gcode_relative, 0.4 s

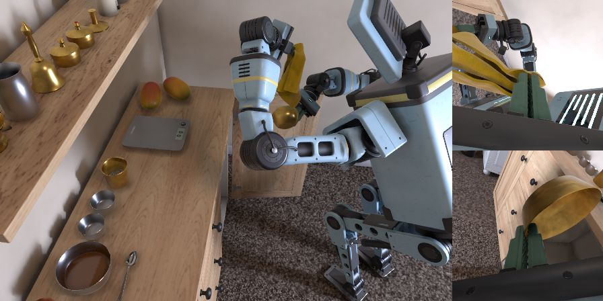R 410 196 806, -28 89 -35, 60 45 66, 4. L 412 266 1133, 14 -81 -57, 10 -56 82, 3. Camera -258 1027 1687, 56 -43 -71, -61 -79 0

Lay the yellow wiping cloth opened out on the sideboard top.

T1 G91 G1 X0.0 Y0.0 Z0.0 A0.0 B0.0 C0.0 S0.0
T2 G91 G1 X-4.5 Y34.1 Z-1.8 A0.0 B0.3 C10.9 S0.0
